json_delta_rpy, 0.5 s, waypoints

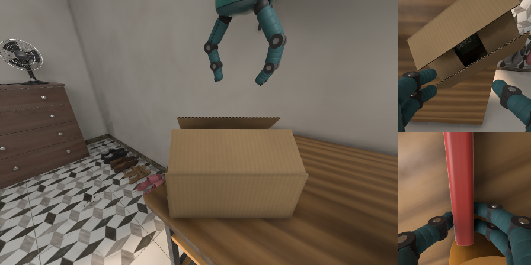R 385 -674 32, 6 -7 -100, 78 62 0, 16, tips 0 -18 144, 12 15 146, -12 15 146. L 486 -22 268, 12 -6 -99, 47 88 0, 68, tips 0 43 145, 12 -42 146, -12 -42 147. Base. Head 8 24. Camera 200 13 271, 91 13 -41, 14 -99 0

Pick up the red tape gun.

{"right": {"position": {"x": 0.1, "y": 0.7, "z": 34.1}, "rotation": {"roll": 0.0, "pitch": 0.1, "yaw": 0.0}, "grip": 0.01, "thumb": {"thumb_x": 0.0, "thumb_y": 26.7, "thumb_z": -13.4}, "index": {"index_x": 0.0, "index_y": -20.4, "index_z": -9.4}, "middle": {"middle_x": 0.0, "middle_y": -21.9, "middle_z": -9.9}}, "left": {"position": {"x": -0.1, "y": 0.1, "z": -0.1}, "index": {"index_x": 0.0, "index_y": -0.1, "index_z": -0.2}, "middle": {"middle_x": 0.0, "middle_y": -0.3, "middle_z": -0.4}}, "base": {"forward": 0.1, "left": 0.0, "turn_left": 0.0}}
